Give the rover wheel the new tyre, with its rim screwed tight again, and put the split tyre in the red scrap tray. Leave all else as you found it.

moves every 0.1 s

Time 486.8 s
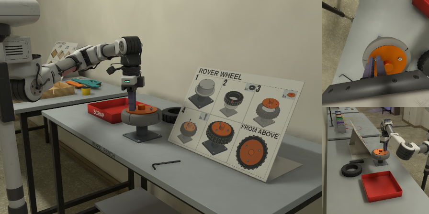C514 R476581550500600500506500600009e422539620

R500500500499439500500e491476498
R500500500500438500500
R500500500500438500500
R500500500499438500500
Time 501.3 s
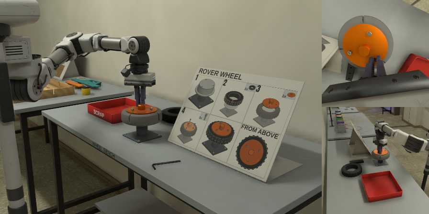C514 R482582566500600500403500523008e411525620

R500500501499438500500e500503501
R499500500499438500500e498498500
R499500501499438500500e499501501
R499500500500438500500e500498499
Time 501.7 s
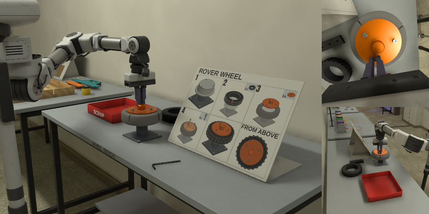C514 R482582566500600500421500438008e410525620

R499499500500438500500e501502500
R499500500500438500500e500498499
R499500500499438500500e500502501
R499500500499438500500e500499500
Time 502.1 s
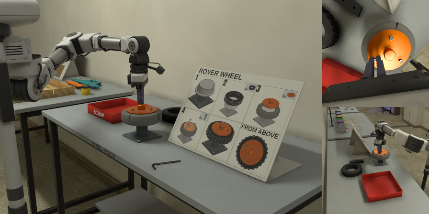C514 R482582566501600500499500400008e410525620

R499500500499438501500e501503501
R499500500499438501500e499499500
R499500500499438500500e501503500
R499500500500438500500e500500500
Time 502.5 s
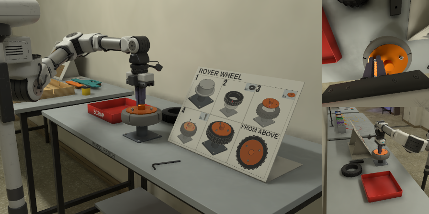C514 R482582566500600500570500429008e410526620

R499500499500438500500e500499500
R499500499499438500500e500498499
R499500499499438500500
R499500499499447500500e497486495
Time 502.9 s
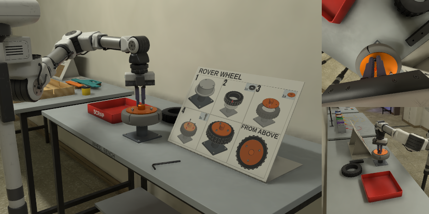C514 R482582566500600500598500521008e410523620

R499500499500470500500
hold
hold
R500500499499501501514
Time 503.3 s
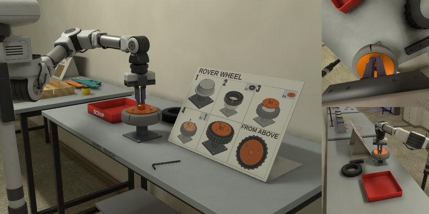C514 R482582566500600501593499537008e409521619

R500500499499501501508
hold
hold
R500500500500502500500
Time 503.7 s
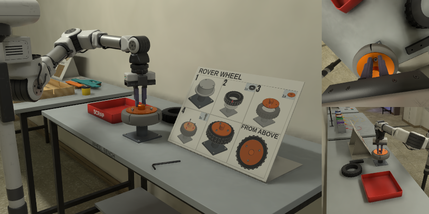C514 R482582566500600500593501536016e409521619

R500500500500520500500
R500500500500544500500
R500500500501558500500
R500500500501561499500e506524506
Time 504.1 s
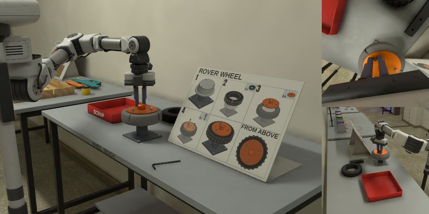C514 R482582566500600500597500474016e411526620

R500500500500562500500
R500500501500562500500
R500500501501562500500
R500500500501562500500
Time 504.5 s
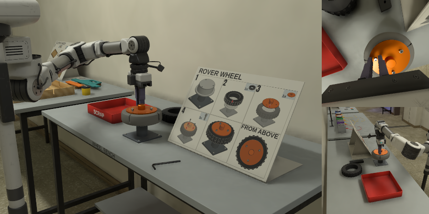C514 R482582566500600500540500408016e413535622

R500500499501562500500e502503500
R500500500500562500500
R500500500500562500500e499499500
R500500500500562500500e499498500
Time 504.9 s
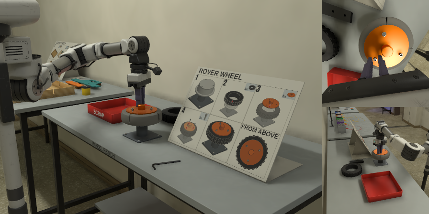C514 R482582566500600500453500412016e414537623

R500500501501562500500
R500500500501562500500e500499500
R500500500500562500500e499499500
R500499500501562500500e500500500
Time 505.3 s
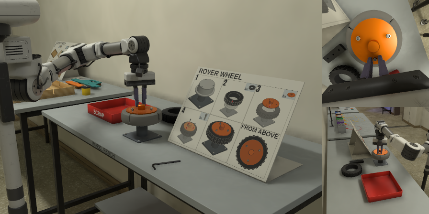C514 R482582566500600500402500482016e413537623

R500500500501562500500e500500500
R500501500501562500500
R500500500500562501500e499497500
R500500500500562501500e500496499
